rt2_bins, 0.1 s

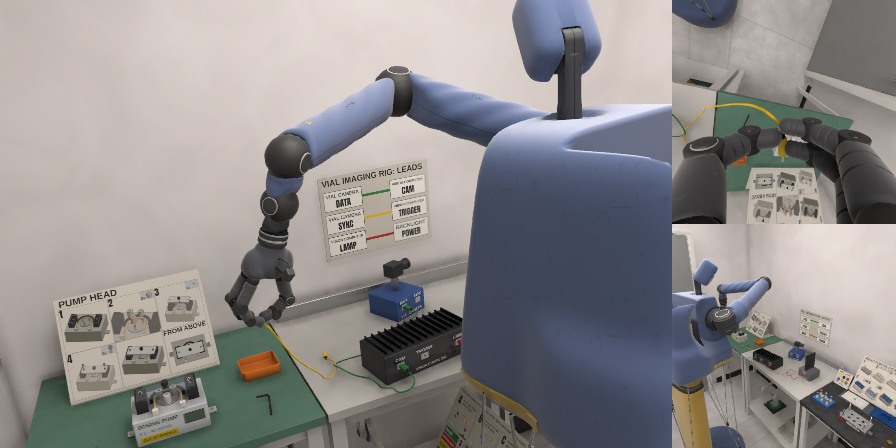R 524 398 339, 18 26 -95, -2 97 26, 0, tips 0 -14 159, 15 3 161, -15 12 161. Base. Camera -505 833 860, 81 -52 -29, -56 -82 -11

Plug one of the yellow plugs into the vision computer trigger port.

0 125 129 137 130 126 128 255 128 128 128 128 128 128 128 128 128 128 128 128
